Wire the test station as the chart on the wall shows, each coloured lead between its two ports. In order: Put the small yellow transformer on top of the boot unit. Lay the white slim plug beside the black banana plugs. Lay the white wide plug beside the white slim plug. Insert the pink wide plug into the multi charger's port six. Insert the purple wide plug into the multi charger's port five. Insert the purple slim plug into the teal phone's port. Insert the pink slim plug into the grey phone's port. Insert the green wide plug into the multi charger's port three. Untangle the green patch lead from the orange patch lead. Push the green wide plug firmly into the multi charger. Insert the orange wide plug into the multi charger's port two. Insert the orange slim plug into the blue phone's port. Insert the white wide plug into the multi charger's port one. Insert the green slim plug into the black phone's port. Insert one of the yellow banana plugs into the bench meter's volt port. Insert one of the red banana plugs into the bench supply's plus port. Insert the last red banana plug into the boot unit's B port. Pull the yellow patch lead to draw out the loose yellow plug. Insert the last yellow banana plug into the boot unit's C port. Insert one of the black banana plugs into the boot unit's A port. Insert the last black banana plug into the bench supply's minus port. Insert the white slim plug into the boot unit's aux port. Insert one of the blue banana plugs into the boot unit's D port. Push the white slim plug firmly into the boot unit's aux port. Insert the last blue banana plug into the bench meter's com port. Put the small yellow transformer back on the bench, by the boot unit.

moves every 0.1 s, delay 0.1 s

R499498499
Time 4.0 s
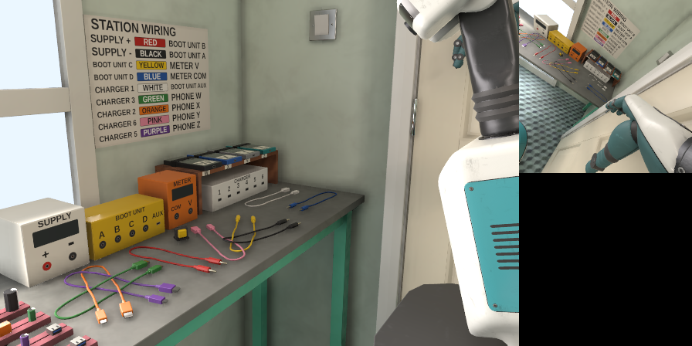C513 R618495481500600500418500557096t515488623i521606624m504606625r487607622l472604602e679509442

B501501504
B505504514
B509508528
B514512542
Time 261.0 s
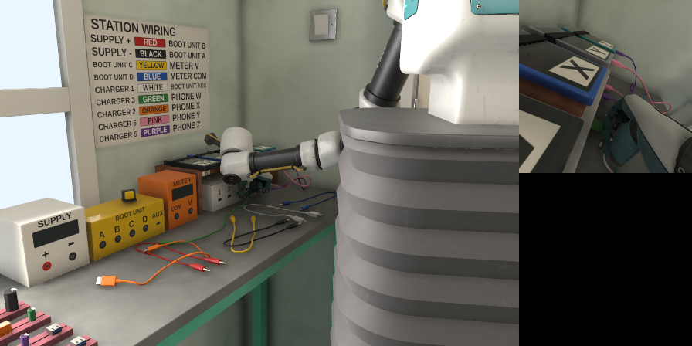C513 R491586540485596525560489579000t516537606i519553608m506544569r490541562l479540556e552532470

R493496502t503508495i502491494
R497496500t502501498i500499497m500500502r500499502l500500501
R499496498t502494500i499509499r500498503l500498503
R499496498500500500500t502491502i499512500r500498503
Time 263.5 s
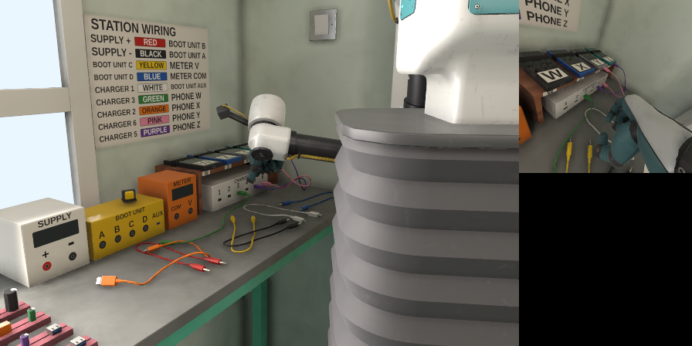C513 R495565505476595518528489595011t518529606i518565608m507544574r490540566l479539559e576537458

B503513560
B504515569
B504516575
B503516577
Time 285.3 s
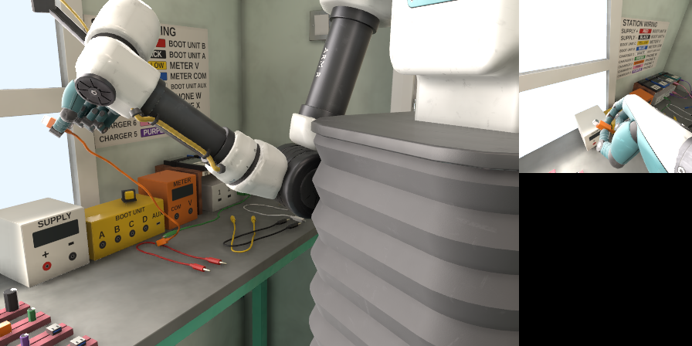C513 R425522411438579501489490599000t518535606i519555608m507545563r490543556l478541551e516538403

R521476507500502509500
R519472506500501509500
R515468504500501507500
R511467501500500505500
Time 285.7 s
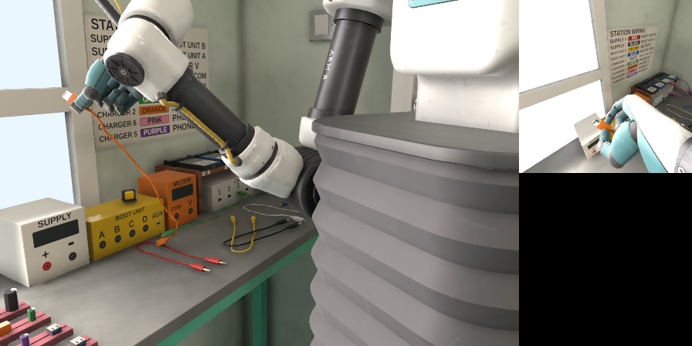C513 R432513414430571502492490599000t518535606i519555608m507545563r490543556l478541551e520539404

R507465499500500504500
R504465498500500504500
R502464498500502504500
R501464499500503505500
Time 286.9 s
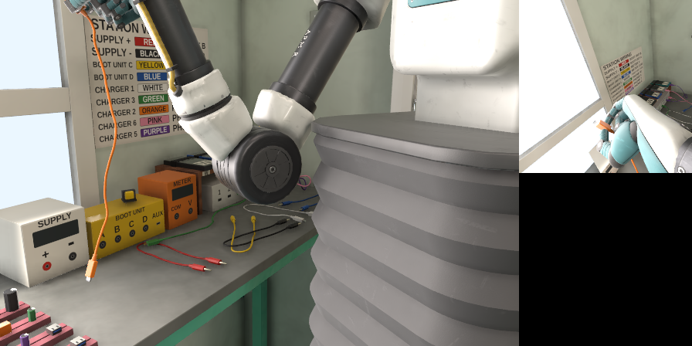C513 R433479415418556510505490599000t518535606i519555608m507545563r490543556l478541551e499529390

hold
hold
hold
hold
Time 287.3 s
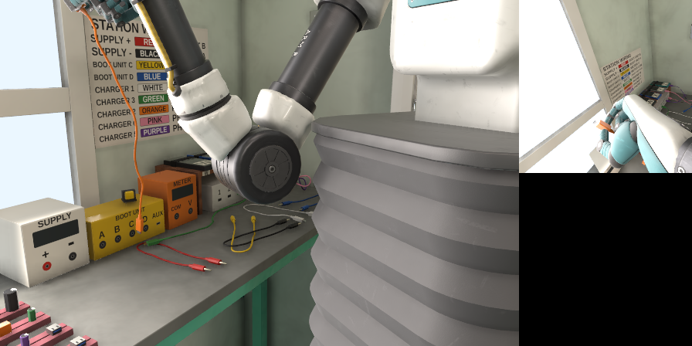C513 R433479416418556511506490599000t518535606i519555608m507545563r490543556l478541551e499529390

hold
R502499498
hold
hold
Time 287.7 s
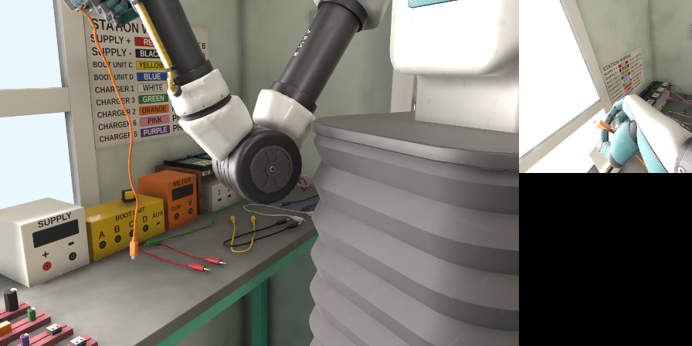C513 R433479415418556510506490599000t518535606i519555608m507545563r490543556l478541551e499529389

hold
hold
hold
hold
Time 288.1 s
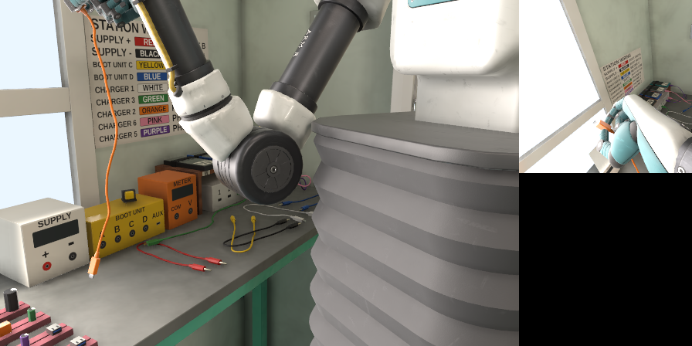C513 R433479415418556511506490599000t518535606i519555608m507545563r490543556l478541551e500529389

Rt500505497m500500501
hold
hold
hold
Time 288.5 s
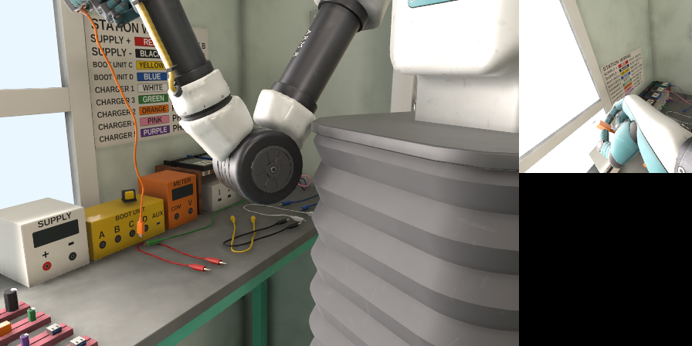C513 R433479415418556511506490599000t518535606i519555608m507545564r490543556l478541551e500529389

hold
hold
hold
hold
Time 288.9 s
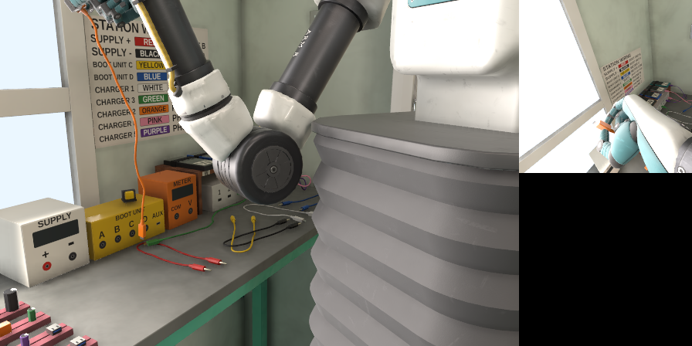C513 R433479415418556511506490599000t518535606i519555608m507545564r490543556l478541551e500529389

hold
hold
hold
hold
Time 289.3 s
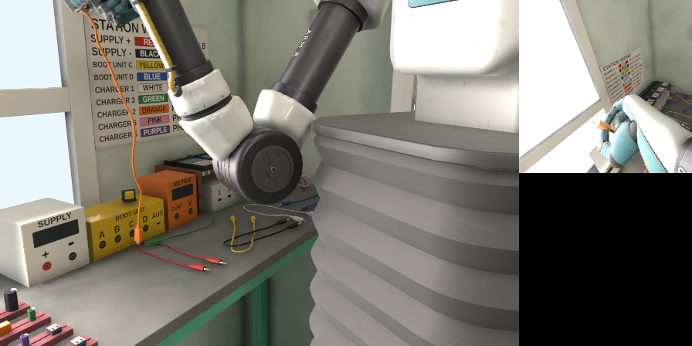C513 R433479415418556511506490599000t518535606i519555608m507545564r490543556l478541551e500529389

hold
hold
hold
hold
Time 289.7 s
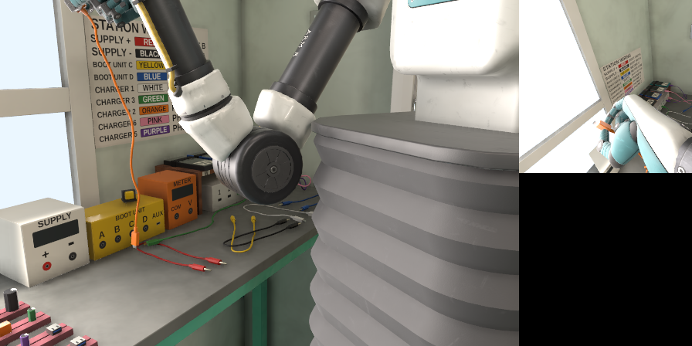C513 R433479415418556511506490599000t518535606i519555608m507545564r490543556l478541551e500529389

hold
hold
hold
hold
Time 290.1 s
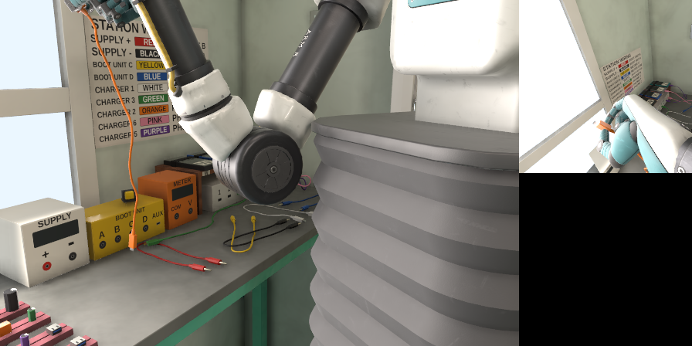C513 R433479415418556511506490599000t518535606i519555608m507545564r490543556l478541551e500529389

hold
hold
hold
hold
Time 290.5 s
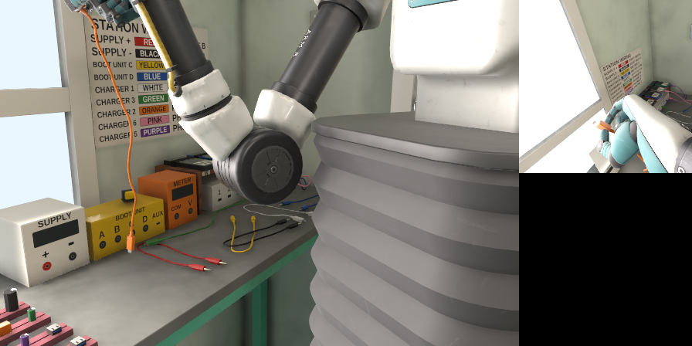C513 R433479415418556511506490599000t518535606i519555608m507545564r490543556l478541551e500529389

hold
hold
hold
hold
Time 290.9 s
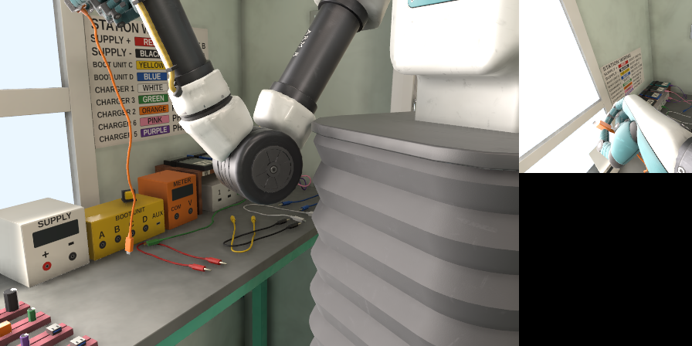C513 R433479415418556511506490599000t518535606i519555608m507545564r490543556l478541551e500529389

hold
hold
hold
hold
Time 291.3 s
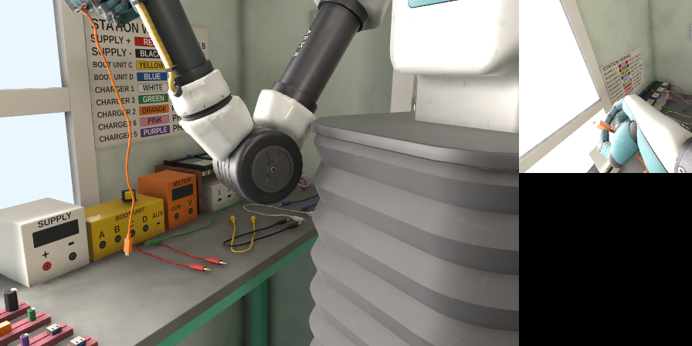C513 R433479415418556511506490599000t518535606i519555608m507545564r490543556l478541551e500529389

hold
hold
hold
hold
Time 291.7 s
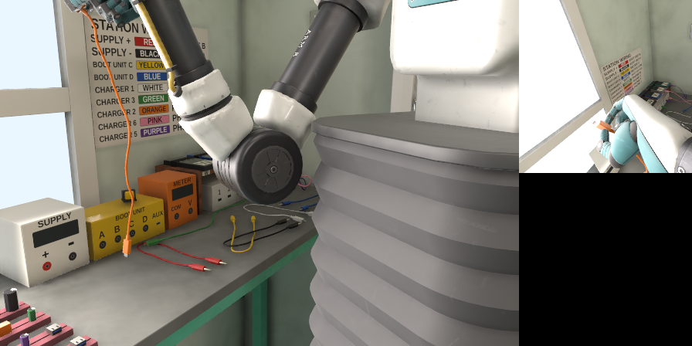C513 R433479415418556511506490599000t518535606i519555608m507545564r490543556l478541551e500529389

hold
hold
hold
hold
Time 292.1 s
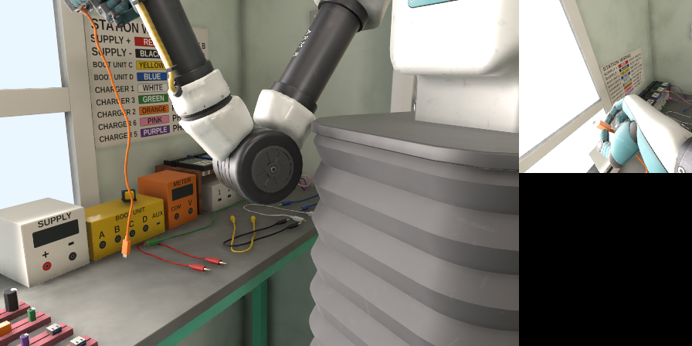C513 R433479415418556511506490599000t518535606i519555608m507545564r490543556l478541551e500529389

hold
hold
hold
hold
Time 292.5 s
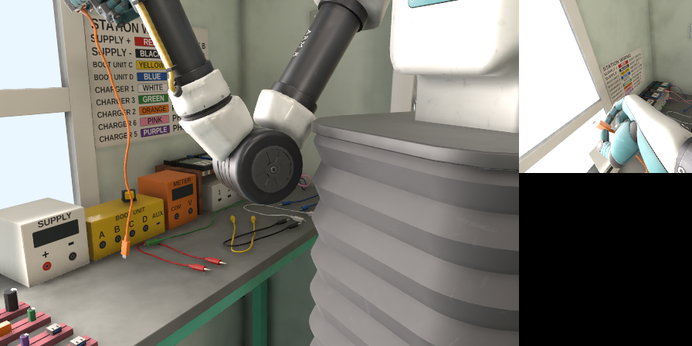C513 R433479415418556511506490599000t518535606i519555608m507545564r490543556l478541551e500529389

hold
hold
hold
R498505497500502500500
R495514495500505500500
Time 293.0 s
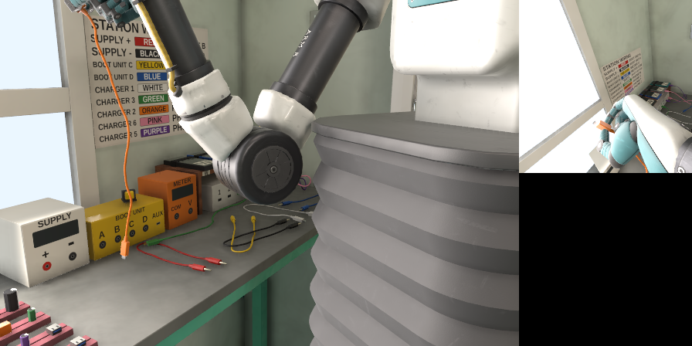C513 R433479415418556511506490599000t518535606i519555608m507545564r490543556l478541551e500529389

R491527492499508498500
R489537491499508496500
R491546494499504492500
R495550499499499490500
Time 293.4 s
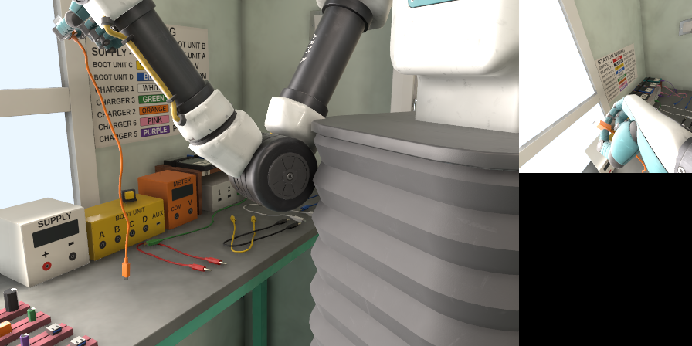C513 R429491413421559518515490598000t518535606i519555608m507545564r490543556l478541551e505532389

R499550505498496490500t500505497
R501550509499495492500t500506497i501495498m500500499
R503550511499495495500t500507496i501494497
R504550512500496496500t500506497i501495498
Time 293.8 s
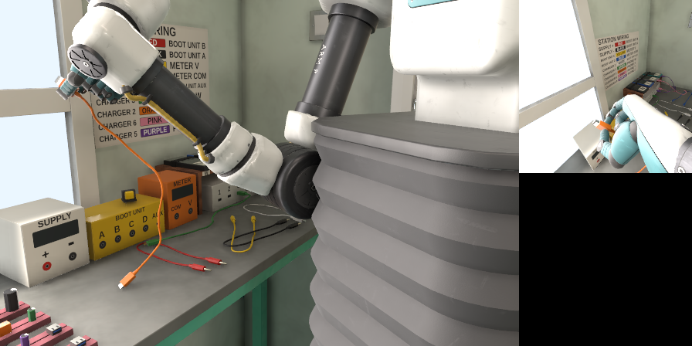C513 R428512415428568514509490599000t517535606i519555608m507545563r490543556l478541551e513537398

R505548512499497496500t501507496i501494497
R504547513499499494500t501506497i501495498
R503548514499500492500t501505498i501497499
R502549516500502490500i501496498
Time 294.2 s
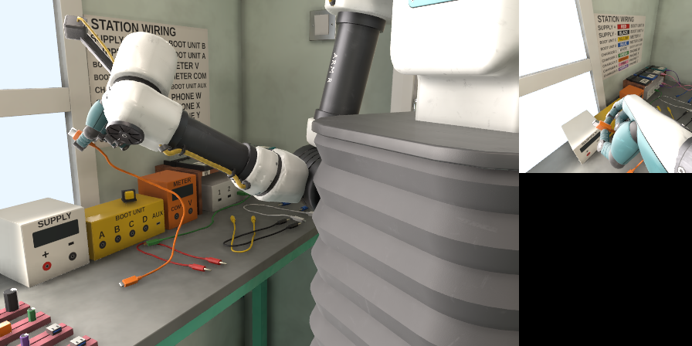C513 R430532420432573511505490599000t517535606i519555608m507545563r490543556l478541551e524540411

R501549515499504489500t501506497i501495497
R501549514499506489500t501507497i501494497
R501548511499508489500t501506497i501495497
R501548510499511489500t501507496i501494497
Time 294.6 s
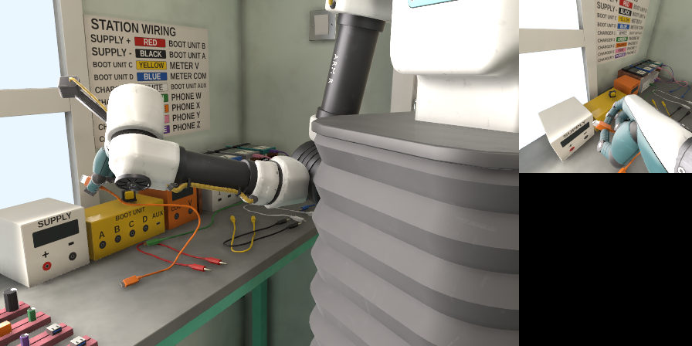C513 R430552427444582514509490599000t517535606i519555608m507545563r490543556l478541551e527540419

R500548508498511488500t500506497i500495497
R500549507497511487500t501507497i501494497
R500548506496509486500t501508496i501493496
R501546505496507486500
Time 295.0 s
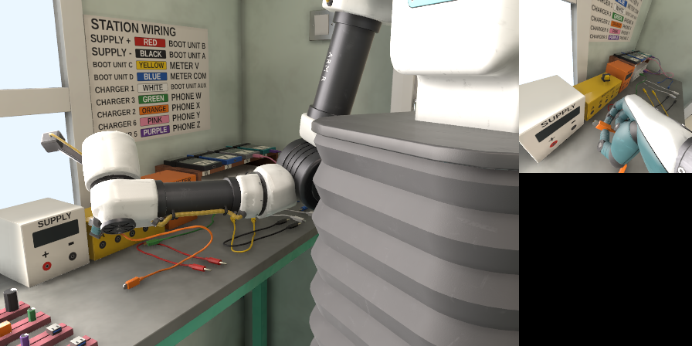C513 R431572430461590518522490597000t517535606i519555608m507545563r490543556l478541551e522540418

R501538504497504488500t501510495i501491495
R501529502498502491500
R501519501
R502513499499500498500t502508496i502493496
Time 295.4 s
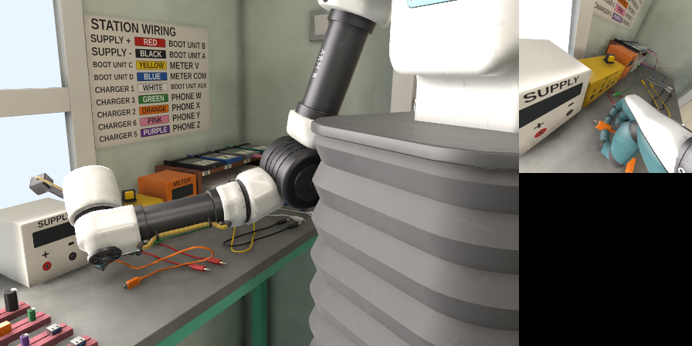C513 R431587432475595517526489596000t517535606i519555608m507545563r490543556l478541551e515538416

R502509498t501505497i501495497l500501499
R501507498t501503498i501497498
Rt500501500i500499500l501500500
Rt500499500i500501500l500499501
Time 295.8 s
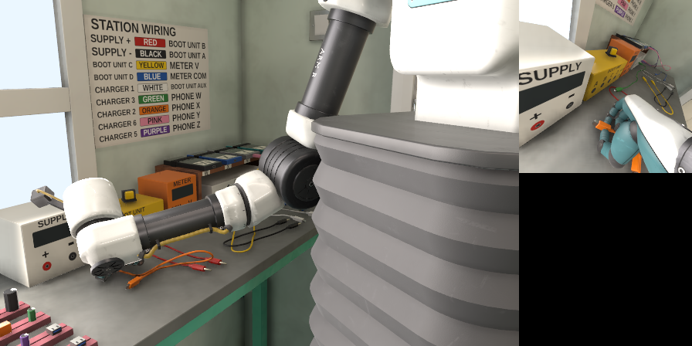C513 R432591432476596517526490596000t517535606i519555608m507545563r490543556l478542551e515538415

Rt500497500i499503500
Rt500495501i499505500
Rt498484500i497518499m500499505r500498504l501498503
Rt498483501i498519499m500499506r500499503l501499503
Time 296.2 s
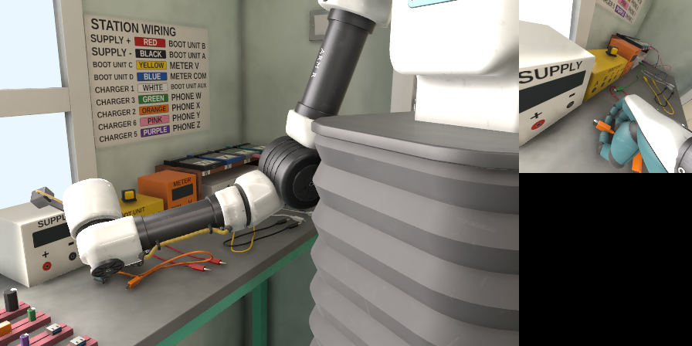C513 R432591432476596516526490596006t517531606i518560608m507545563r490543556l477541552e515538415

Rt497483500i498513499m500500506r500498506l501499505
Rt498487499m499500506r500500504l501499504
Ri500501500m499500505r500500504l501499504
R501500499r500500502
